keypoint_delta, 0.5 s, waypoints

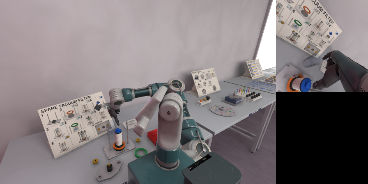R -152 475 746, 13 99 9, -51 0 86, 59, tips 15 -4 125, 15 98 125, 7 44 74, -10 40 66, -22 39 60. Base. Camera 657, -1 37 93, 100 2 0

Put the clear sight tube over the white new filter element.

R465536556501499499501500499t500500500i500500499m500500500r500500500l500501500 B500500500
